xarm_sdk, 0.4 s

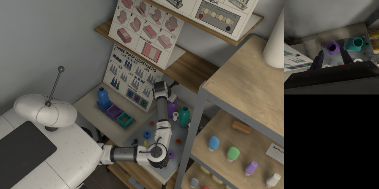R 829 -79 199, 50 0 -87, 0 -100 0, 52. Base. Camera 5 -603 1423, 46 43 -78, 67 -74 -1
arm.set_servo_cartesian([828.8, -78.9, 198.9, 179.8, -29.7, 0.0])
arm.set_gripper_position(398)
base.move(0.0, 0.0, 0.0)

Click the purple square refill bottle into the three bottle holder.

arm.set_servo_cartesian([832.2, -79.1, 193.1, 179.6, -29.9, -0.1])
